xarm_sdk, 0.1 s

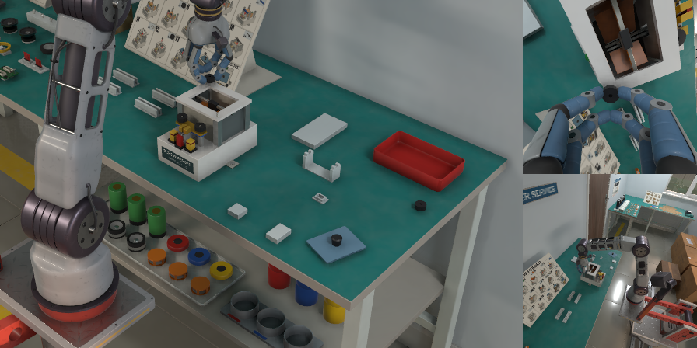R 822 103 153, 2 6 -100, -93 38 0, 17, tips 19 -15 146, 18 18 146, -18 5 142, -18 -5 142. Base. Camera -389 -1053 1100, 62 51 -59, 64 -76 2
arm.set_servo_cartesian([821.8, 102.8, 152.8, 179.7, 3.8, -112.3])
arm.set_gripper_position(116)
arm.move_thumb(19.0, -15.2, 146.0)
arm.move_index(18.4, 18.0, 146.0)
arm.move_middle(-18.4, 4.9, 142.0)
arm.move_ring(-18.4, -4.9, 142.2)
base.move(0.0, 0.0, 0.0)

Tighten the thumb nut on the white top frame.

arm.set_servo_cartesian([823.8, 102.4, 153.9, 179.8, 3.8, -120.8])
arm.set_gripper_position(16)
arm.move_thumb(18.7, 11.0, 132.1)
arm.move_index(18.4, -19.5, 124.8)
arm.move_middle(-18.4, -19.3, 126.6)
arm.move_ring(-18.4, 20.2, 125.7)
